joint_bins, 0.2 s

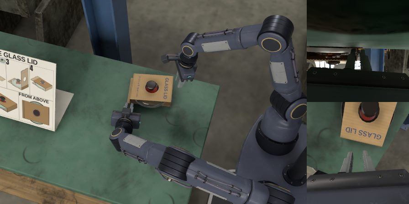R joints -37 29 -48 101 10 48 138, 483 -225 98, 15 9 -99, 50 -87 0, 23. L joints -7 72 2 59 60 47 61, 661 -99 18, 20 -88 -42, 98 20 5, 11. Torso joints 480. Camera 291 665 1394, 17 -50 -85, -95 -30 -1

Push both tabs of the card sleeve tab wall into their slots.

123 124 125 124 124 136 132 74 129 128 126 124 124 135 131 44 128
